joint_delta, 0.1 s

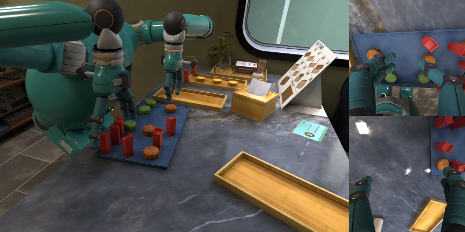R joints 117 121 -67 120 -67 97 120, 382 -419 188, 0 0 -100, 0 100 0, 126, tips 0 -75 146, 12 74 147, -12 74 147. L joints 131 33 -68 104 -79 97 12, 398 -67 143, -1 1 -100, 2 -100 -1, 41, tips 0 29 146, 12 -29 147, -12 -29 147. Torso joints 278. Base. Camera 667 -840 472, -28 84 -46, 94 33 4

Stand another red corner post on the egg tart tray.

R499501499500500499499500 L520418490401484494486499t500500500i500501500m500500500 B500500500
